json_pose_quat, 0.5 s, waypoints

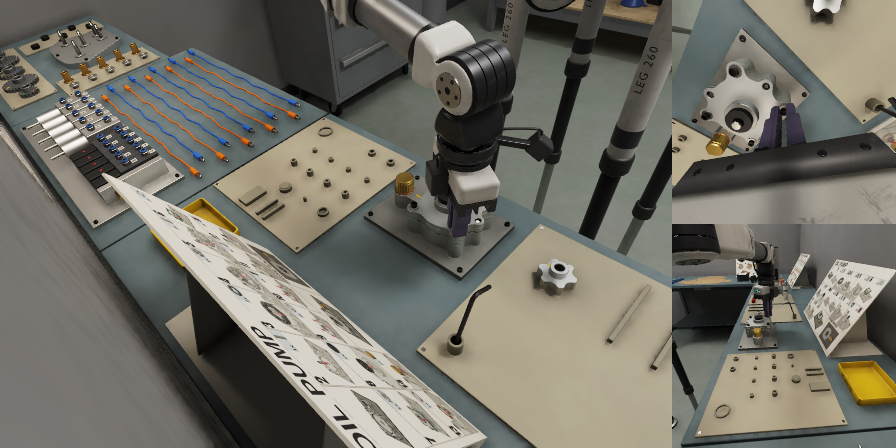R 601 208 67, 0 -1 -100, 40 92 -1, 8. Base. Camera 923 521 527, -28 -65 -71, -85 51 -13
{"arm": {"position": [0.601, 0.208, 0.067], "rotation": [0.001, -0.204, -0.979, 0.005], "gripper": 0.008}, "base": [0.000, 0.000, 0.000]}

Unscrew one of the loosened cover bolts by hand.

{"arm": {"rotation": [-0.001, 0.190, -0.982, 0.005], "gripper": 0.006}, "base": [-0.001, 0.000, 0.000]}
